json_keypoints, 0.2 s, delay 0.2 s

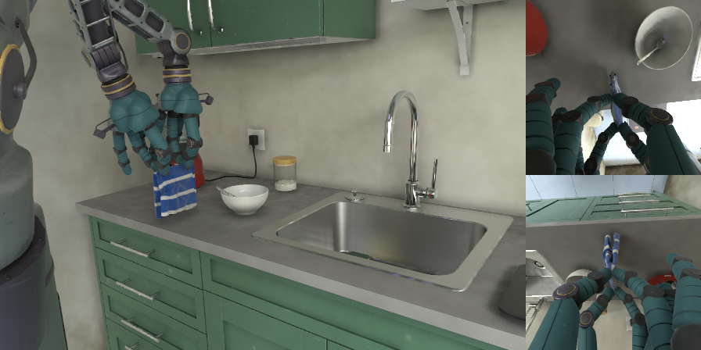R 675 355 1081, 39 -1 -92, 4 100 1, 0, tips 0 -18 233, 37 124 232, 0 9 236, -37 124 232. L 771 353 1082, 1 1 -100, -14 -99 -1, 0, tips 0 15 232, 37 -124 233, 0 -12 235, -37 -125 232. Camera -82 -665 1332, 75 62 -23, 63 -78 -4
{"right": {"points": [627.8, 356.4, 1191.9, 674.4, 345.0, 1081.4, 675.2, 365.0, 1081.5], "thumb": [0.0, -17.9, 232.9], "index": [36.8, 124.3, 232.3], "middle": [0.0, 9.4, 236.1], "ring": [-36.8, 124.3, 232.2]}, "left": {"points": [770.6, 352.1, 1202.1, 769.8, 343.0, 1082.0, 772.6, 362.8, 1082.1], "thumb": [0.0, 15.2, 231.7], "index": [36.8, -124.3, 232.5], "middle": [0.0, -12.4, 235.0], "ring": [-36.8, -124.7, 232.1]}}

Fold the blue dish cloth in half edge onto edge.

{"right": {"points": [624.9, 382.1, 1155.8, 672.7, 371.4, 1045.8, 673.4, 391.8, 1046.0], "thumb": [0.0, -1.0, 225.9], "index": [36.9, 124.1, 232.4], "middle": [0.0, -16.1, 223.6], "ring": [-36.9, 124.1, 232.3]}, "left": {"points": [768.3, 378.7, 1166.6, 767.6, 369.4, 1046.6, 770.4, 389.2, 1046.7], "thumb": [0.0, -7.5, 221.0], "index": [36.9, -124.0, 232.6], "middle": [0.0, 22.9, 216.7], "ring": [-36.9, -124.4, 232.2]}}
